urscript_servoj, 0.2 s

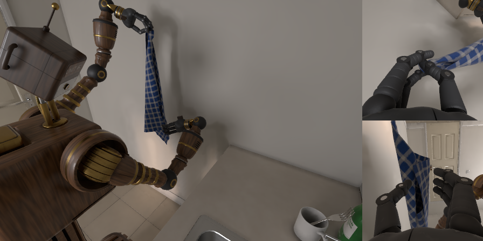R joints 40 10 88 -93 106 35, 589 -87 1038, -8 94 -34, -100 -8 0, 46, tips 0 -33 145, 23 31 147, 0 31 146, -23 31 146. L joints 118 -4 46 -131 105 159, 610 22 1592, 49 -75 -45, -13 45 -88, 0, tips 0 1 142, 23 13 140, 0 -12 149, -23 11 141. Torso joints 671. Camera -137 -731 1569, 72 53 -45, 59 -81 -2
servoj([0.6928, 0.1719, 1.5422, -1.6302, 1.8529, 0.6161]) # right
rq_move(162) # right
set_thumb([0.000, -0.033, 0.145]) # right
set_index([0.023, 0.031, 0.147]) # right
set_middle([0.000, 0.031, 0.146]) # right
set_ring([-0.023, 0.031, 0.146]) # right
servoj([2.0584, -0.0657, 0.8009, -2.2827, 1.8389, 2.7827]) # left
rq_move(255) # left
set_thumb([0.000, 0.001, 0.142]) # left
set_index([0.023, 0.013, 0.140]) # left
set_middle([0.000, -0.012, 0.149]) # left
set_ring([-0.023, 0.011, 0.141]) # left
set_torso([0.671])

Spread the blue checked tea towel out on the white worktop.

servoj([0.6881, 0.1440, 1.5428, -1.6587, 1.8511, 0.6121]) # right
rq_move(176) # right
set_thumb([0.000, -0.025, 0.144]) # right
set_index([0.023, 0.027, 0.146]) # right
set_middle([0.000, 0.028, 0.146]) # right
set_ring([-0.023, 0.028, 0.146]) # right
set_thumb([0.000, -0.018, 0.130]) # left
set_middle([0.000, 0.011, 0.139]) # left
set_ring([-0.023, 0.013, 0.140]) # left
